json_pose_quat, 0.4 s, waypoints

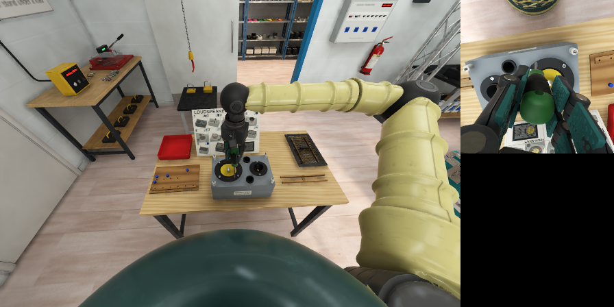R 526 -58 331, 0 -1 -100, 47 89 -1, 31. Base. Head -5 48. Camera 129 -7 781, 67 -6 -74, -9 -100 0
{"arm": {"position": [0.526, -0.058, 0.331], "rotation": [0.001, -0.240, -0.971, 0.004], "gripper": 0.031}, "base": [0.000, 0.000, 0.000], "head": [-0.087, 0.838]}

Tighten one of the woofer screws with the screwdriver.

{"arm": {"position": [0.524, -0.023, 0.333], "rotation": [0.001, 0.183, -0.983, 0.001], "gripper": 0.000}, "head": [-0.086, 0.838]}
